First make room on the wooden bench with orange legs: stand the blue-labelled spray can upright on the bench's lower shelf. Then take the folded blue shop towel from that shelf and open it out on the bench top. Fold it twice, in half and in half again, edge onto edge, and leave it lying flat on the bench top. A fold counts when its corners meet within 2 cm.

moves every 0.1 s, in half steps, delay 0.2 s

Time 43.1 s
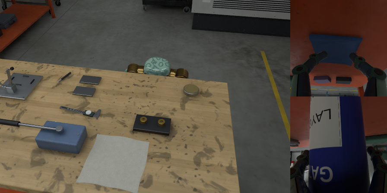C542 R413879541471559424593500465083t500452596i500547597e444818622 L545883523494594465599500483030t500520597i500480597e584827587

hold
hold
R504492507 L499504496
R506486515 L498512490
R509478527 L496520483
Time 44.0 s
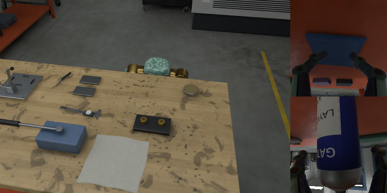C542 R415874547471559424594500465083t500450596i500549596e444816629 L544888518494594465599500483030t500520597i500480597e581827583

R518466547 L491534471
R518472555501506498500e528480551 L491532473
R517482568507514494500e541484554 L495530479
R515494583510526491500e555486554 L496528485
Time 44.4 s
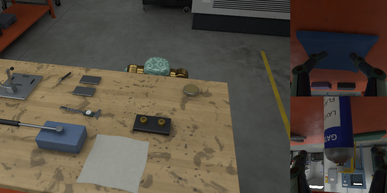C542 R418867556471559424594500465083t500450596i500549596e446811641 L542895512494593465598500483030t500520597i500480597e574828576

R514506595514534490500e565488551 L498524490
R514512604515538488500e572486546 L499520496
R513514606517538487500e570484540 L500518500
R512514602517538487500 L500514500
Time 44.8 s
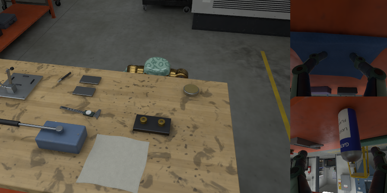C542 R422867576461568437584498446083t500450596i500549596e457807653 L541902509494593464598499483030t500520597i500480597e568826570

R511514592515536488500 L500512500
R510510572512528491500 L500508500
R506506546509518494500 L500506500
R504502522
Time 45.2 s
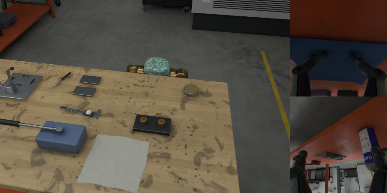C542 R424870597454578458566499425083t500450596i500549596e471803660 L541905508494593464598500482029t500520597i500480596e565826568

R502500508
hold
L503504503i500498501
hold
